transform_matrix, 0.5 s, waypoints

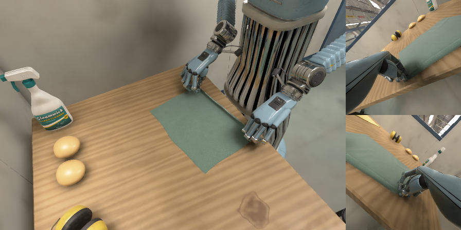R 308 -53 16, 0 3 -100, 98 18 1, 0, tips 15 80 126, 27 88 126, 6 94 127, -11 90 122, -28 93 107. L 252 244 16, 3 -3 -100, -98 -18 -2, 0, tips 14 -80 126, 21 -93 127, 6 -92 127, -11 -91 122, -28 -93 106. Camera 642 567 644, -22 -63 -75, -91 42 -9
right matrix: -0.178 0.984 0.005 0.308 0.984 0.178 0.027 -0.053 0.026 0.010 -1.000 0.016; gripper: 0.000; thumb: 0.015 0.080 0.126; index: 0.027 0.088 0.126; middle: 0.006 0.094 0.127; ring: -0.011 0.090 0.122; little: -0.028 0.093 0.107
left matrix: 0.180 -0.983 0.028 0.252 -0.983 -0.181 -0.027 0.244 0.032 -0.023 -0.999 0.016; gripper: 0.000; thumb: 0.014 -0.080 0.126; index: 0.021 -0.093 0.127; middle: 0.006 -0.092 0.127; ring: -0.011 -0.091 0.122; little: -0.028 -0.093 0.106

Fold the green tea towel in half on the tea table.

right matrix: -0.186 0.983 -0.007 0.312 0.982 0.186 0.016 -0.054 0.017 -0.004 -1.000 0.020; thumb: 0.019 0.102 0.116; index: 0.021 0.077 0.122; middle: 0.005 0.082 0.124; little: -0.027 0.093 0.106
left matrix: 0.181 -0.983 0.004 0.254 -0.983 -0.181 -0.024 0.247 0.025 0.001 -1.000 0.018; thumb: 0.018 -0.103 0.115; index: 0.021 -0.076 0.121; middle: 0.006 -0.084 0.124; ring: -0.011 -0.090 0.122
